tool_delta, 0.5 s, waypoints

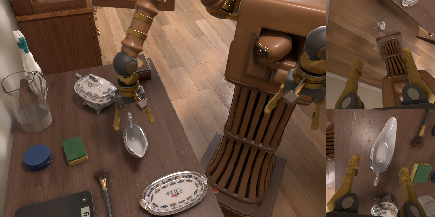R -98 657 609, 5 99 -16, -96 0 -27, 100. L 326 507 492, 0 100 0, -88 0 48, 100. Camera 1542, 0 70 72, 100 0 0

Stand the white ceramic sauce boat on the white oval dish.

R502500512500500500500 L499494500500500500500
